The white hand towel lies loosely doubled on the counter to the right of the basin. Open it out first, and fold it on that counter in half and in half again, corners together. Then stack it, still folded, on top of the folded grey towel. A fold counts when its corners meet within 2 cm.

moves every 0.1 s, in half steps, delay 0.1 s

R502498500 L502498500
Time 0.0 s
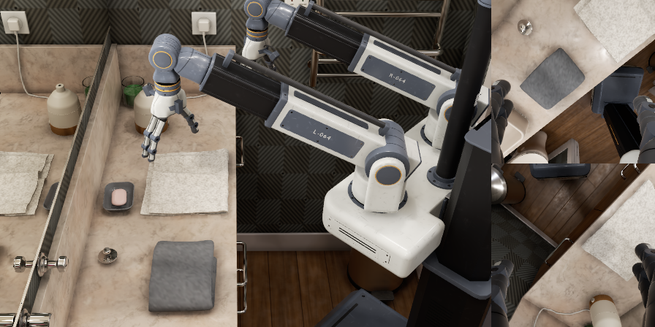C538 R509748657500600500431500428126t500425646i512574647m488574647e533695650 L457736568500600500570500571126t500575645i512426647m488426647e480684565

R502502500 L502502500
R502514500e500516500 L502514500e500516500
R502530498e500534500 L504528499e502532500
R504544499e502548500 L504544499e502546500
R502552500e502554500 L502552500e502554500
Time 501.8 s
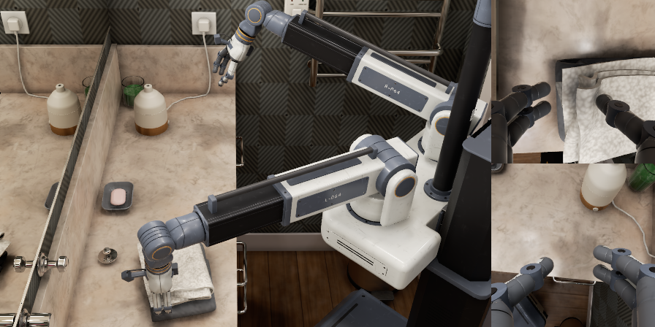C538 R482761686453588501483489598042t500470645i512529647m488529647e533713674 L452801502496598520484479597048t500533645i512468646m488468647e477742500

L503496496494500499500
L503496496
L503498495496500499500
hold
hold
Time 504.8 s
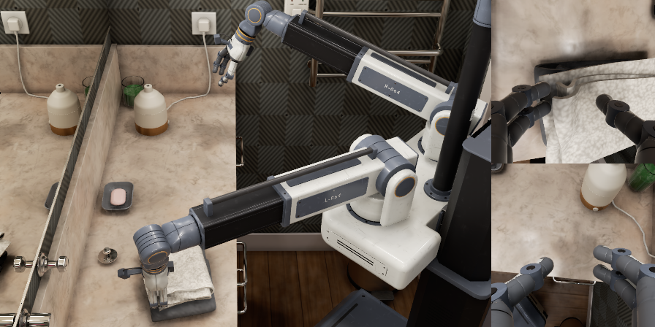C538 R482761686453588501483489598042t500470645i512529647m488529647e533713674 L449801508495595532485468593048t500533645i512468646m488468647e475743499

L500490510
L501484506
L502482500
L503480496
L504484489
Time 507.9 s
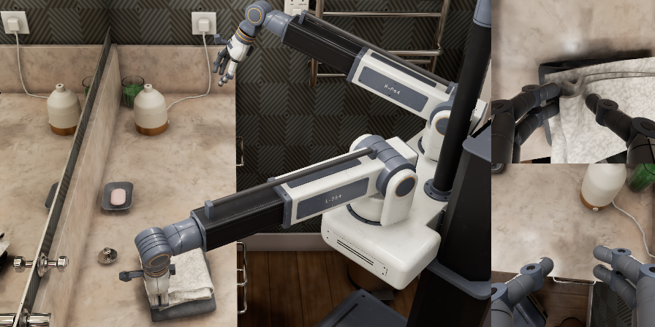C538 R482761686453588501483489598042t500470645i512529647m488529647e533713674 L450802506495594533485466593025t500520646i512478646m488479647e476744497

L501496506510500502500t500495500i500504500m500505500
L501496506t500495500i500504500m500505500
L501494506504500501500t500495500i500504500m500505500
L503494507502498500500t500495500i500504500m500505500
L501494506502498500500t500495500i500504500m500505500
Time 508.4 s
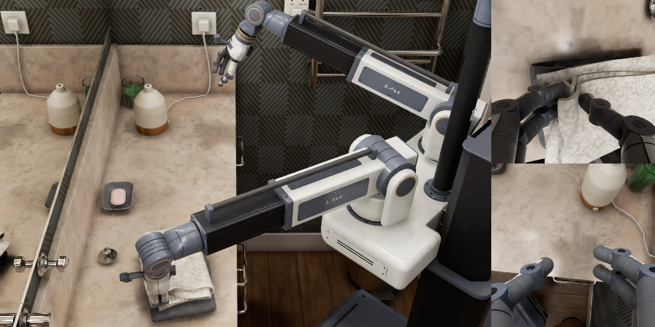C538 R482761686453588501483489598042t500470645i512529647m488529647e533713674 L450802508494592538485461591011t500513646i512484646m488486647e477745496

L501494506504498501500t500495500i500504500m500506500
L501494506t500494500i500504501m500506500
Lt500494499i500505500m500506499
Lt500493499i500506500m500507499
Lt500497499i500507499m500508499
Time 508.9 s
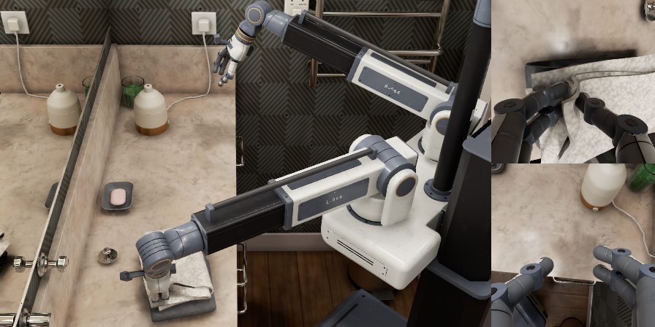C538 R482761686453588501483489598042t500470645i512529647m488529647e533713674 L450801509493592540484460590004t500510647i512487647m488490648e477745496

L502498500i500507499m500503499
Li500508499
Li500508499
Li500508498
Lt500489495i500508496m500509496
L502496500t500477488i500517491m500518492
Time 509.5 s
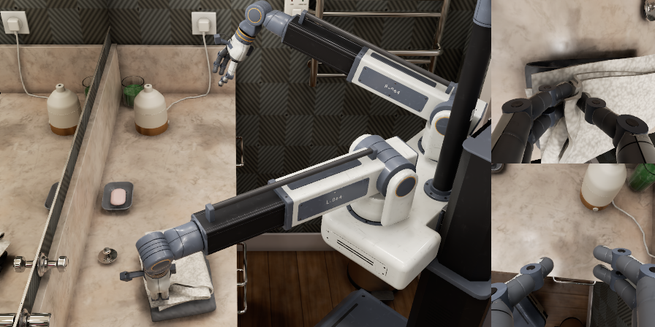C538 R482761686453588501483489598042t500470645i512529647m488529647e533713674 L450802509493592540484460590003t500511647i512492648m488491648e477745496

L504490503488500499500t500467479i500525485m500526486
L503484507474500497500t500465477i500528484m500527485
L502482511465500493500i500527485
L502482511463500492500
L502484509462500494500t500467478
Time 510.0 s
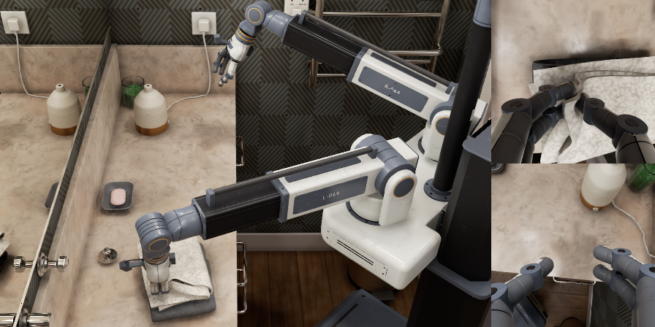C538 R482761686453588502483489598042t500470645i512529647m488529647e533713674 L450799510497598519483481597000t500508646i512492647m488493647e476740508

L502488509462500494500
L500490510460500494500
L500490510461500492500
L502490511463500492500
L502492509462500494500
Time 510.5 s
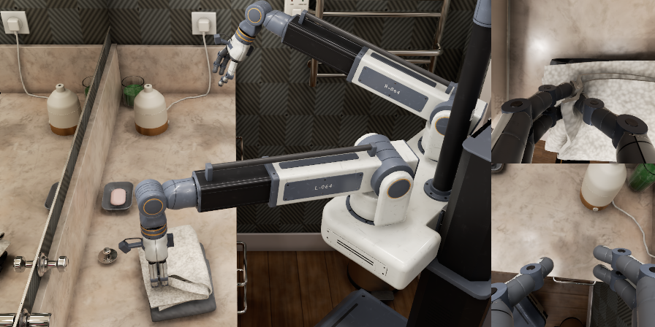C538 R482761686453588502483489598042t500470645i512529647m488529647e533713674 L450797512503599485483515597000t500508646i512492648m488492647e473738526

L502492509466500495500
L501492506473500494500
L501494504484500497500
hold
hold
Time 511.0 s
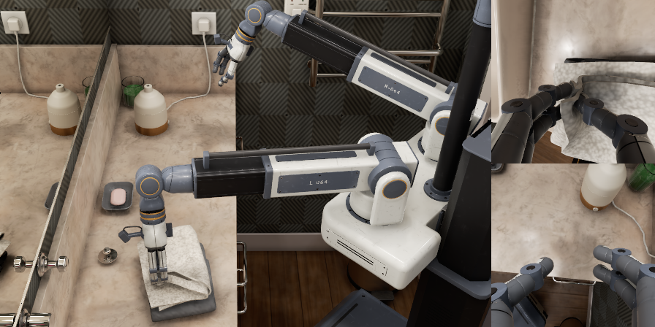C538 R482761686453588501483489598042t500470645i512529647m488529647e533713674 L450796513506594466484534593000t500508645i512492648m488492647e472739536

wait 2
Lt500469480i500527485m500526486
Lt500482489i500514491m500513492
Lt500510499i500489498m500489499
Lt500529500i500476499m500476499
Lt500533501i500471500m500471500
Lt500528500i500474500m500474500
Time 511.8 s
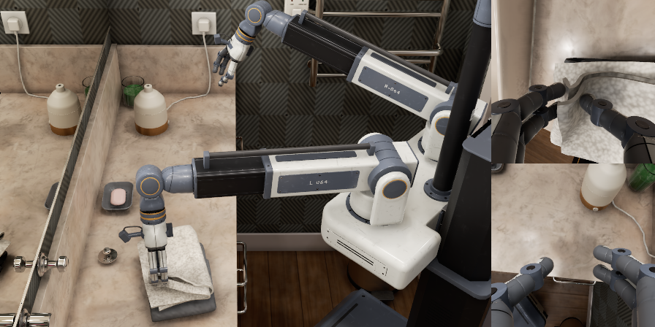C538 R482761686453588501483489598042t500470645i512529647m488529647e533713674 L450796513506594466484534593038t500529646i512474647m488474647e472739536

Lt500512500i500487500m500486500
Lt500503500m500495500
hold
L502496498502500500500
L503496496504500501500
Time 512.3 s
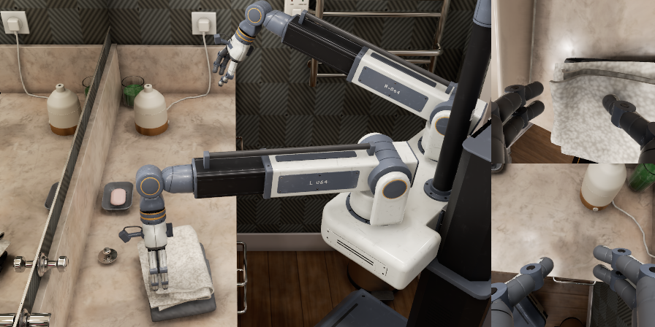C538 R482761686453588501483489598042t500470645i512529647m488529647e533713674 L450796512506594467484534593063t500540645i512460647m488461647e472739536

L504496493506500501500
L504496493510500502500
L504496493512500502500
L504496491514500503500
L504496491514500503500
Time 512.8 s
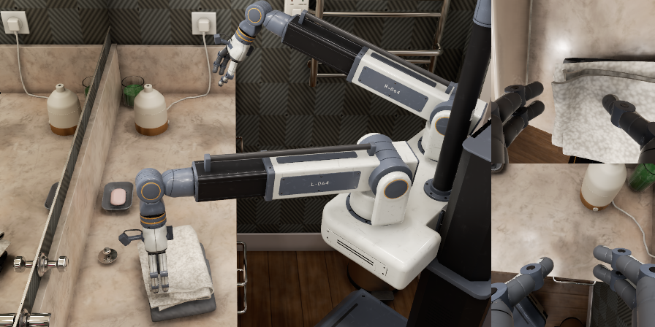C538 R482761686453588501483489598042t500470645i512529647m488529647e533713674 L451796511504597475484525595063t500540646i512460647m488461647e473738530

L504496491514500503500
L504498491514500503500
L504500491516500503500
L504500491516500503500
L504498491514500503500
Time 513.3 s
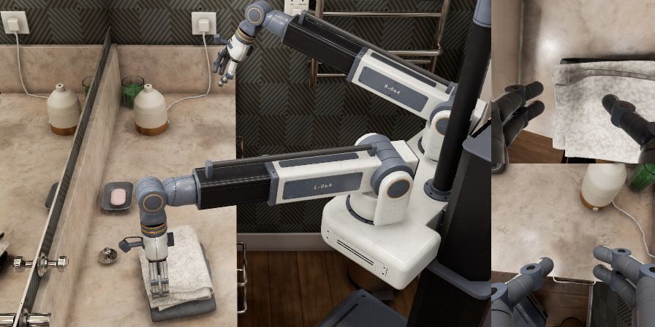C538 R482761686453588501483489598042t500470645i512529647m488529647e533713674 L451796509502599488483512598063t500540646i512460647m488461647e474737522

L504498493512500502500
L504500493510500502500
L504500493510500502500
L506500491510500502500
L506498493508500502500
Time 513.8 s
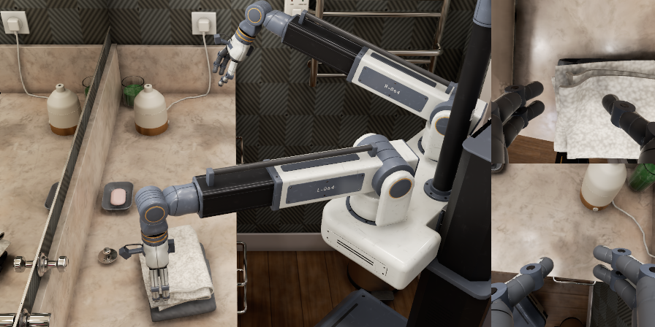C538 R482761686453588501483489598042t500470645i512529647m488529647e533713674 L451797507500600497483503599063t500540646i512460647m488461647e475737516

L503498495506500501500
L504498493504500501500
L504500493504500501500
L504500493506500501500
L503498495
